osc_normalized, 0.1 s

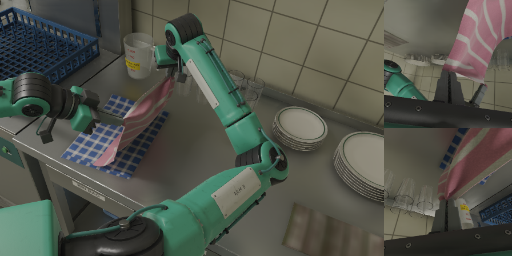R 654 -478 240, 46 0 -89, 0 100 0, 2. L 482 -294 240, 9 -81 -58, 100 10 1, 3. Camera -152 -229 831, 66 -28 -69, -31 -95 9

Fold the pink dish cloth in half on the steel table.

[-0.106, -0.104, -0.004, 0.000, 0.000, 0.000, 0.93, -0.109, -0.099, -0.005, 0.000, 0.000, 0.000, 0.92]
